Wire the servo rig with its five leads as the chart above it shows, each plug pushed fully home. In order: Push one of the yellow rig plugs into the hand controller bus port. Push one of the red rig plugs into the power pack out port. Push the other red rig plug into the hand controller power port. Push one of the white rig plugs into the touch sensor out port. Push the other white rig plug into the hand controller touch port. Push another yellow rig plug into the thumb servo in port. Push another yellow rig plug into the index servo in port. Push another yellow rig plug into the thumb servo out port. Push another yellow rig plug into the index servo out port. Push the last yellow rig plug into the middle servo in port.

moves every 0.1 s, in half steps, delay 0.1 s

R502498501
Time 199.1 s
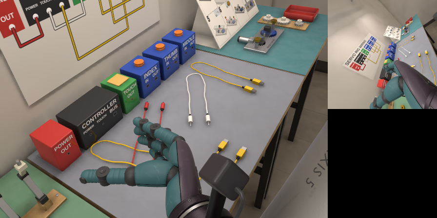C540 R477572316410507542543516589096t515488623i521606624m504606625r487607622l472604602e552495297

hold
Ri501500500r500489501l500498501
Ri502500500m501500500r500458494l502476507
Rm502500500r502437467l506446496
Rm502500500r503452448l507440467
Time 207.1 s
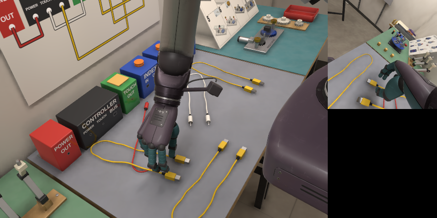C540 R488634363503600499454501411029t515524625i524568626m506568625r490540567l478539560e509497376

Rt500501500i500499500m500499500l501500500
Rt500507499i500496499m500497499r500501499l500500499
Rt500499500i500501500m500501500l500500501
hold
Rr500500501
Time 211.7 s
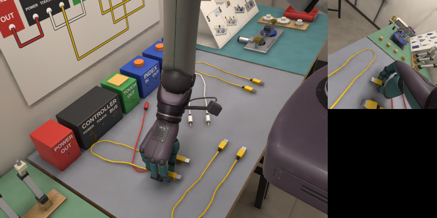C540 R487645362502600499451500413009t515534624i524559625m506557625r490541565l479539559e505506382

Ri499492497r500500497
Rt501516494i499491497m499492496r500500497l501500497
hold
Rr500500497l500500498
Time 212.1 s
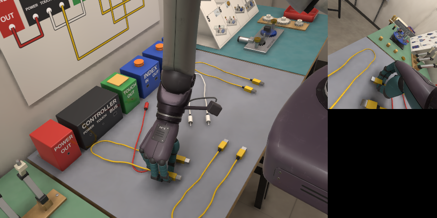C540 R487645362502600499451500413008t516534624i524558625m506557625r491540561l479539555e505507382

Rr500500497l500500498
hold
Rr499501497l500501498
hold
R502496501
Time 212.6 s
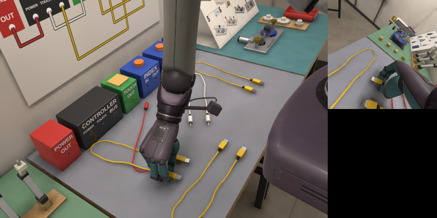C540 R487645362502600499451500413008t515534624i524558625m506557625r490541558l479540553e505507382

R502488501r500501499l500501499
R502472501
R502454501500502500500
R501436503501510503500r500502499
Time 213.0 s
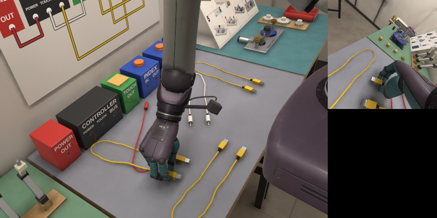C540 R487643362502600499451500413008t515534624i524558625m506557625r490542556l478541551e506504381

R500424509502524508500
R495418518504542514500
R490418526506564522500
R484422532505582528500
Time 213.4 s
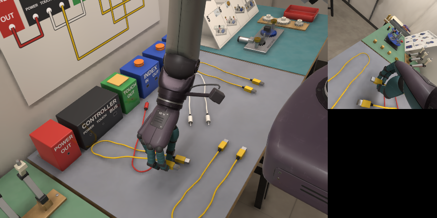C540 R486632363498600500439499420008t515534624i524558625m506557625r490543556l478541551e515493379

R486426538502594533500
R486430542498600536500e543460492
R484436546494604536500
R483444550491606532500
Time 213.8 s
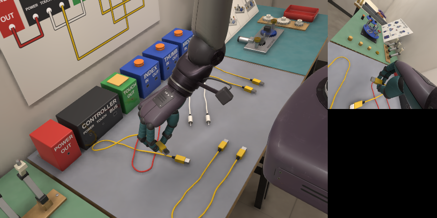C540 R483621368482598505410486458008t515534624i524558625m506557625r490543556l478541551e524486380

R482456552488606530500
R483470550484606525500
R483484548479608521500
R484492546476608519500
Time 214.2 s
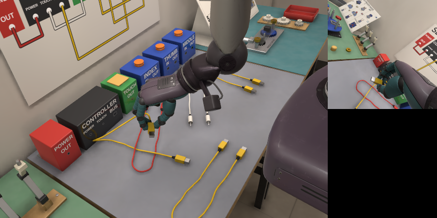C540 R479614376472595511405471512008t515534624i524558625m506557625r490543556l478541551e522485377

R483498543472608517500
R483500543472608517500
R481500542471608516500
R478504543472608514500
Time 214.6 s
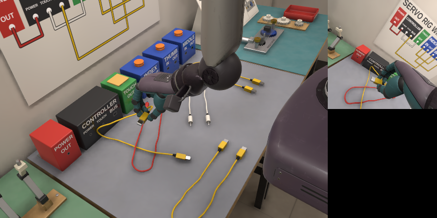C540 R476613384471595514430469565008t515534624i524558625m506557625r490543556l478541551e517487373

R476512544470608509500
R471524543470608504500
R466538545469606499500e469530503
R463548546470606492500e462548522
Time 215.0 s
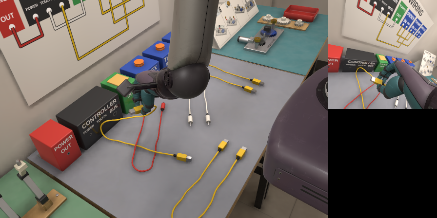C540 R473615391475596515478479595008t515534624i524558625m506557625r490543556l478541551e513489370

R460558547470606488500
R463562546473604483500
R462568543476600482500
R466568541480588482500
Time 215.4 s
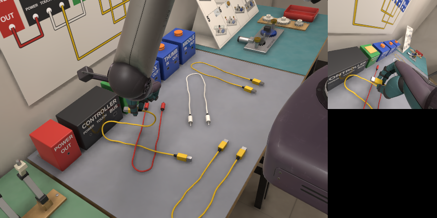C540 R467624399488599512532493595008t515534624i524558625m506557625r490543556l478541551e506500376

R468564533485570485500
R475556528491548488500
R483544518494528494500
R490530513
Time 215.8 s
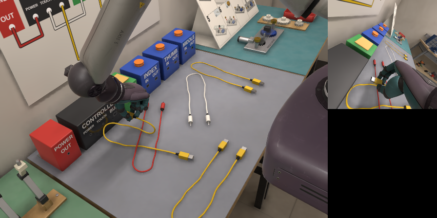C540 R462634404500600506563495577008t515534624i524558625m506557625r490543556l478541551e500515382

R496516507500506500500
hold
hold
hold
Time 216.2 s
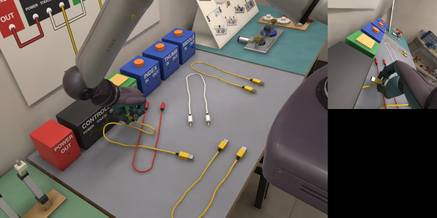C540 R461637405501600506566495575008t515534624i524558625m506557625r490543556l478541551e499518382

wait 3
R500498500
R497498501
R495498504
R492498507501500503500
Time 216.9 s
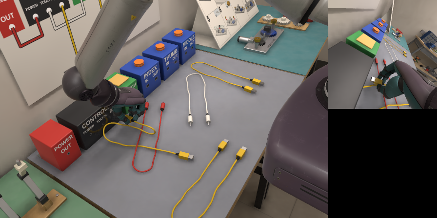C540 R461637405501600506566495575008t515534624i524558625m506557625r490543556l478541551e499518382

R491498509
R489498508501502503500
R489498508
R489498508
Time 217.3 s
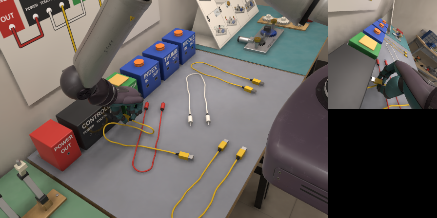C540 R459637406500600506567496574008t515534624i524558625m506557625r490543556l478541551e499519382

R489498508
R491498509
R491498509
R491498509
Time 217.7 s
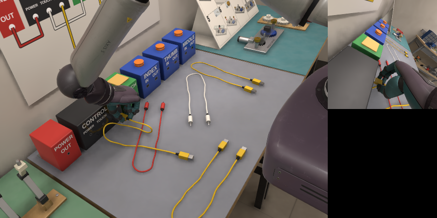C540 R457637408499600506567496574008t515534624i524558625m506557625r490543556l478541551e499520382

R491498509
R489498508
R488498505
R485498506
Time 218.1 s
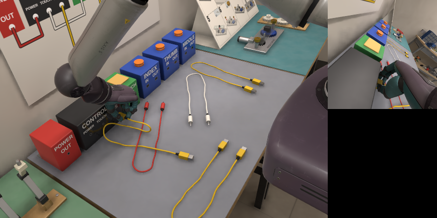C540 R456637408500600506567496574008t514535624i524558625m506557625r490543556l478541551e498521382

R484498507
R481498510
R480496512
R477496512
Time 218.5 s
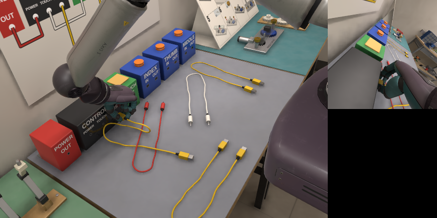C540 R455637408501600506567495574008t514535623i524559625m505557625r490543556l478541551e498523382

R502500501500500500500
R503498502501498503500
hold
hold
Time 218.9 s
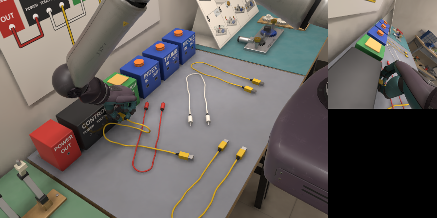C540 R455637408501600506567495574008t514535624i525559625m505557625r490543556l478541551e498522383

hold
hold
R503496504503498504500
hold
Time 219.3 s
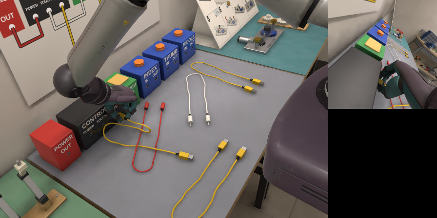C540 R455637408500600506567496574008t514535624i525559625m505557625r490543556l478541551e498522383

R505496503
R506496501
hold
hold
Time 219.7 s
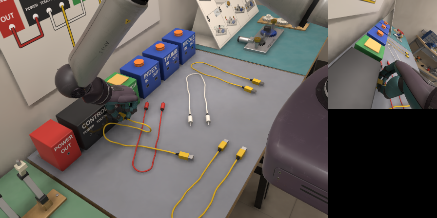C540 R456637408499600507566496575008t515535624i525559625m506557625r490543556l478541551e498521383

hold
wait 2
R505498498
R509498496
R516498493
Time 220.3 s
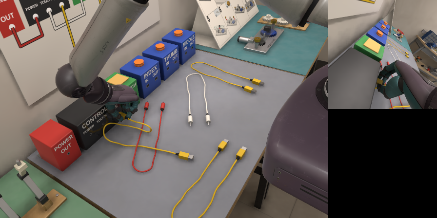C540 R456637408499600507566496575008t515535624i525559625m506557625r490543556l478541551e499520383

R523500488
R527500485498502499500
R527500485
R521498487
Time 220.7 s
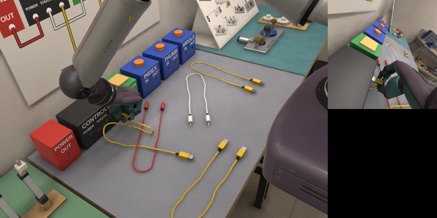C540 R459637406499600506567496574008t515535624i525559625m506557625r490543556l478541551e499519383

R517498491
R511498492
hold
hold
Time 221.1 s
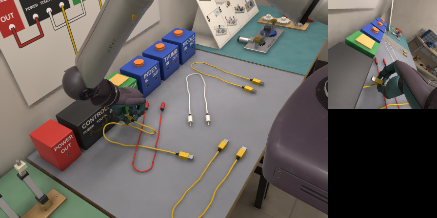C540 R461637405499600506567496574008t515535624i525559625m506557625r490543556l478541551e500518383

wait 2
R502500501
R498500503500498500500
R494500506
R492498507500496500500
R491498509503496499500
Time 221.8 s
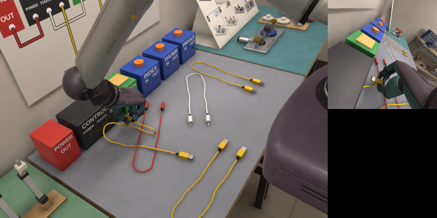C540 R461637405500600506567496574008t515535624i525559625m506557625r490543556l478541551e500518383

R491498509503496499500
R490498510
R490498510
R488498509500498500500
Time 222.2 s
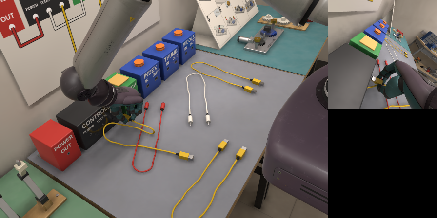C540 R459637407500600507565495576008t515535624i525559625m506557625r490543556l478541551e499519382

R489498508
R489498508
R491498509
R489498508
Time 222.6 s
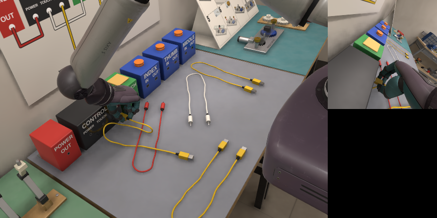C540 R457637408500600507565495576008t515535624i525559625m506557625r490543556l478541551e498520382

R489498508
R488498505
R487498507
R484498507
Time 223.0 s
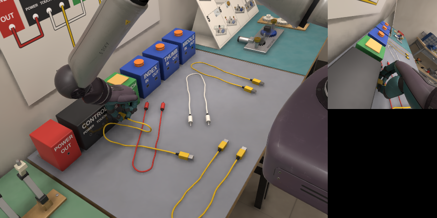C540 R455637408501600507565494576008t514535624i525559625m505557625r490543556l478541551e498522382

R481498510
R478498511
R475496511
R502498501500500500500
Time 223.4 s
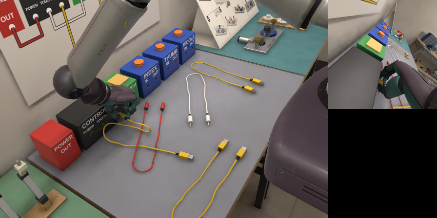C540 R455637408502600506565494576008t514535623i524559625m505557625r490543556l478541551e498523382

R503498502501498503500
hold
R501498503
hold
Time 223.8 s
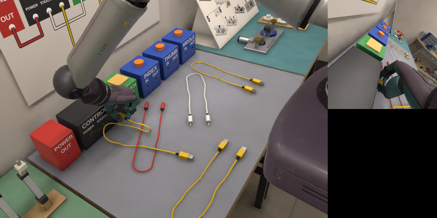C540 R455637408502600506565494576008t514535623i525559625m505557625r490543556l478541551e498522383

hold
R501496503
R503496502501500503500
R505496503
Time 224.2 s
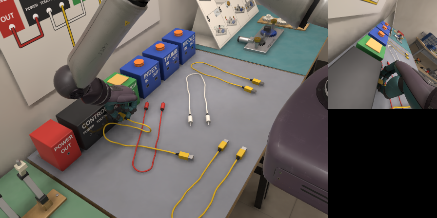C540 R455637408501600506565494576008t514535623i525559625m505557625r490543556l478541551e498522383

R506498501
hold
hold
hold
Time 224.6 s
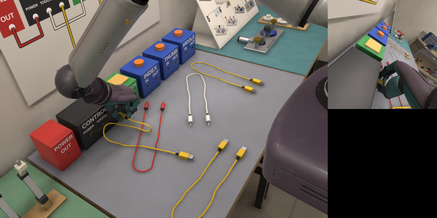C540 R456637409500600507565495576008t515535624i525559625m506557625r490543556l478541551e498521383

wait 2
R505498498
R509498496
R516498493
R520498488
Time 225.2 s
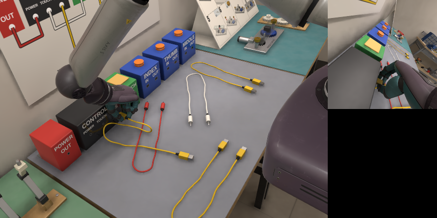C540 R456637408500600507565495576008t515535624i525559625m506557625r490543556l478541551e499520383

R524498486
R525498484501500498500
R522498485
R517498489
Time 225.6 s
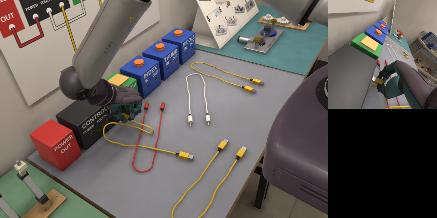C540 R460637406501600507565494576008t515535624i525559625m506557625r490543556l478541551e499519382

hold
hold
hold
hold
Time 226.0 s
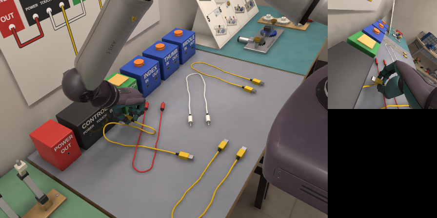C540 R461637405501600507565494576008t515535624i525559625m506557625r490543556l478541551e499518382

R502498501
R499498502
R494498503
R491498504498498499500
R490498506
R489498508
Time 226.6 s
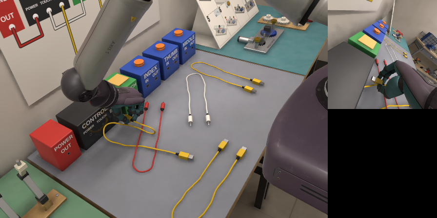C540 R460637405501600507564494576008t515535624i525559625m506557625r490543556l478541551e499519382

R489500508498500499500
R489500508498500499500
R489500508
R489498508
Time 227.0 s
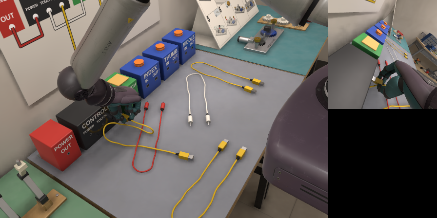C540 R458637407502600506564494576008t515535624i525559625m506557625r490543556l478541551e499520383

R489498508
R489498508
R491498509
R491498509
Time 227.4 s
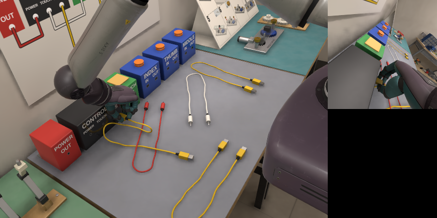C540 R456637408502600506564494577008t515535624i525559625m506557625r490543556l478541551e498522383

R490498506
R490498506
R488498505
R485498506
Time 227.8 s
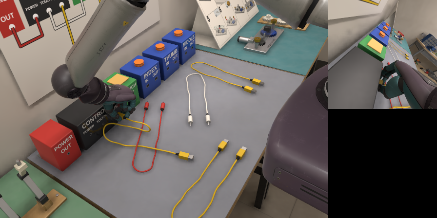C540 R454637409503600506564494576008t515535623i525559625m506557625r490543556l478541551e498523383

R485498506
R485498506
R483496506
R481496505
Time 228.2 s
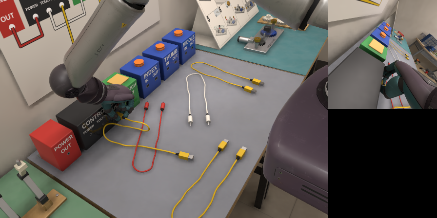C540 R453637409503600506564494576008t514535623i525559625m505557625r490543556l478541551e497524383

R481496505
R478496506
R482498504
R481496505
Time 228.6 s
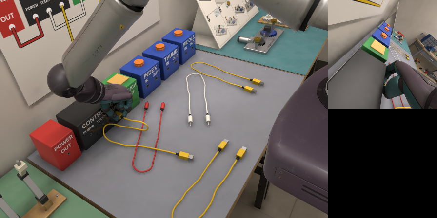C540 R452637410504600505565493576008t514536623i525560626m505558625r490543556l478541551e497525382

R478496506
R476496507
R500500500500500500500
R501498498501498503500
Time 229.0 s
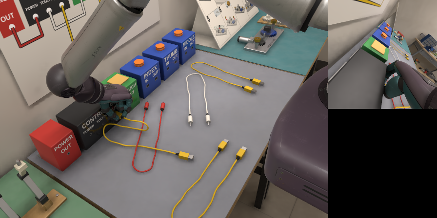C540 R452637410504600505565493576008t513536623i525560626m505559625r490543556l478541551e497526382

hold
hold
hold
hold
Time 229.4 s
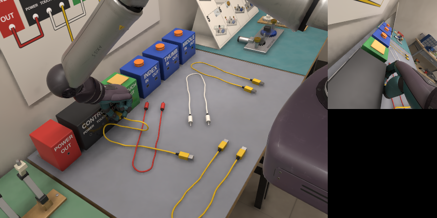C540 R452637410504600506565493576008t514536623i525560626m505558625r490543556l478541551e497525383

R499496497501498503500
hold
R502496497
R504496497
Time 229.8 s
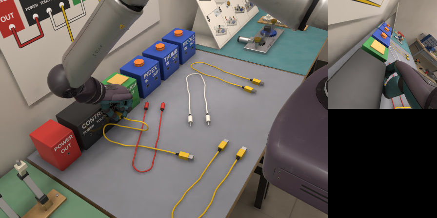C540 R452637410503600506564493576008t515536623i525560626m506558625r490543556l478541551e497524383

hold
R504496497
hold
hold
Rt502514495
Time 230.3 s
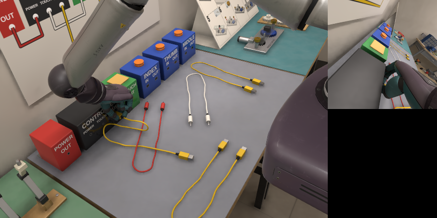C540 R453637409503600506564494577008t515536623i525560626m506558625r490543556l478541551e497524383

Rt501510497i498493498m500494498r500499502l500500501
Rt500501500i499499499m500501499r500499504l501498505
Rt500495501i499503500m501505500r500496507
Rt500495501m501505500r500498507l501499506
Rt500495501i499502500m500504501
Rt500498500m500502500r500501503l500500502
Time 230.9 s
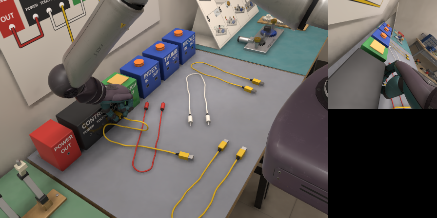C540 R453637409503600506564494577017t515531624i524563626m507563625r490540564l479539558e497524382

R503494499r500500502l500500501
R505488498i500499500m500499500
R513476493m500499500
R525462489
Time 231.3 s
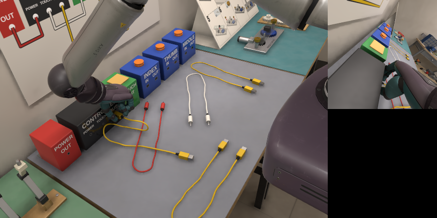C540 R453636409503600506564494577018t515530624i524564626m506563625r490540566l479539559e498522382

R542452482502504505500
R559446480501510510500
R576458492505526516500
R583474512503542523500
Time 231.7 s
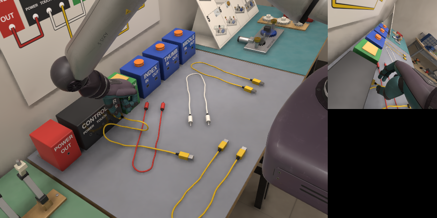C540 R459629406500600507566495575018t515530624i524563626m506563625r490540566l479539559e503512383

R576504545502560522500
R558532573496572516500
R534556587490570506500
R514568586486562497500
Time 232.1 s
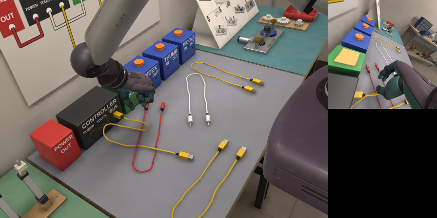C540 R469630413492599509586502552018t515530624i524563626m506563625r490540566l479539559e508513391

R502570565486544492500
R499566543490528492500
R499554522494514494500
R500542512
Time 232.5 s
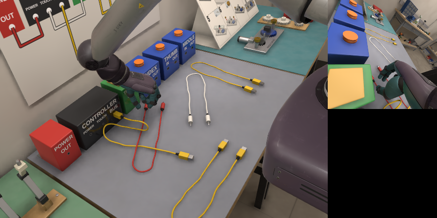C540 R469640423497600503595502530018t515530624i524563626m506563625r490540566l479539559e506528396

R502526505
R502516501
hold
hold
